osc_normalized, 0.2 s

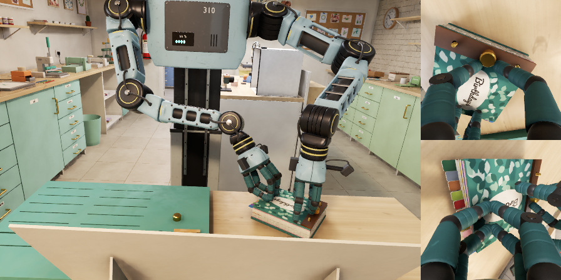R 378 223 51, 39 51 -77, 47 61 64, 0, tips 18 -5 130, 19 5 131, -19 5 131, -19 -4 131. L 443 291 58, 0 -1 -100, 96 -27 0, 13, tips 19 11 131, 19 -19 133, -19 -56 131, -19 56 131. Base. Camera 1062 40 441, -94 2 -33, 0 100 4

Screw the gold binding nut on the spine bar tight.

[0.000, 0.000, 0.000, 0.000, 0.000, 0.000, 1.00, 0.000, 0.000, 0.000, 0.000, 0.000, 0.000, 0.000, 0.000, 0.000, 0.000, 0.000, 0.000, -0.016, 0.007, 0.000, -0.014, 0.001, -0.178, 0.99, 0.005, 0.023, 0.008, 0.000, 0.000, 0.000, 0.000, 0.000, 0.000, 0.000, 0.000, 0.000, 0.000, 0.000, 0.000]
